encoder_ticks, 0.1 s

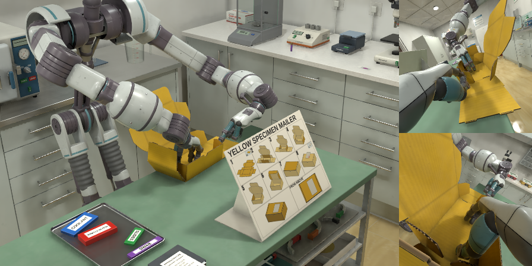R joints 112 30 -129 90 -32 42 104, 620 -36 904, -16 -1 -99, -17 99 2, 73, tips 22 12 153, 30 105 155, 7 105 153. L joints 43 45 -30 88 108 -72 -61, 633 221 902, -12 -41 -91, -25 90 -37, 0, tips 45 -96 117, 40 -135 150, 7 -50 80. Torso joints 529. Base. Camera 1962 -1329 1905, -63 65 -42, 72 69 -2
3322,2388,582,3071,1683,2529,3233,73,22,12,153,30,105,155,7,105,153,2542,2564,1703,3052,3276,1225,1358,0,45,-96,117,40,-135,150,7,-50,80,529,0,0,2048

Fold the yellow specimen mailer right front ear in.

3320,2385,579,3066,1683,2530,3235,74,22,11,153,30,105,155,6,105,155,2548,2563,1690,3065,3276,1238,1370,0,44,-96,117,41,-137,149,7,-49,81,528,0,0,2048
